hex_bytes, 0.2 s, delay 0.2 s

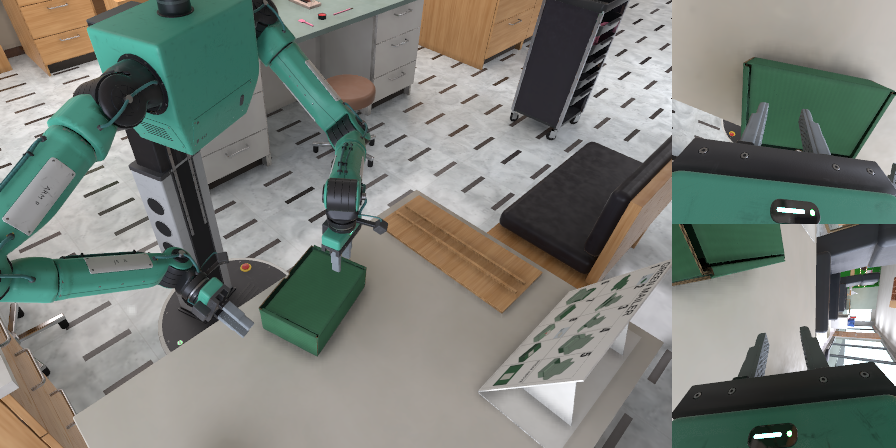R -198 896 599, 78 43 -46, 37 -90 -22, 40. L 18 870 776, 0 100 0, -49 0 -87, 40. Base. Camera 1014, 0 69 72, 100 -1 0

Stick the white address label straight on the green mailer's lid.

4CD7C17C17888B07CEAE8800800800800800800A3F800800800
